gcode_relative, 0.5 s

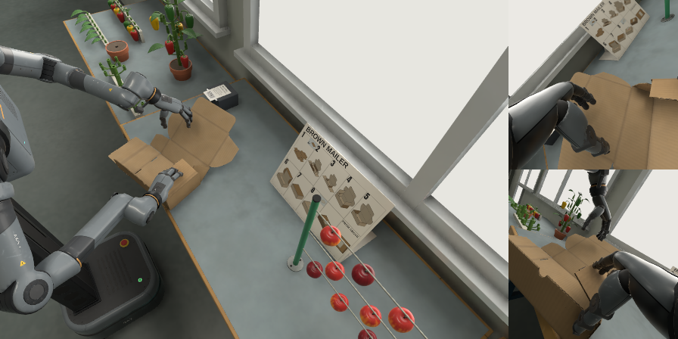R 425 -126 892, 28 37 -89, 73 51 44, 96, tips 17 -12 122, 29 108 123, 6 107 125, -18 107 121. L 568 63 982, 1 -1 -100, -91 41 -1, 75, tips 17 -1 124, 28 -92 125, 6 -93 125, -17 -93 121. Base. Camera 324 -862 1895, 34 50 -80, 84 -54 2

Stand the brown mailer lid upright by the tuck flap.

T2 G91 G1 X121.2 Y38.6 Z38.6 A0.2 B0.5 C17.3 S75.7
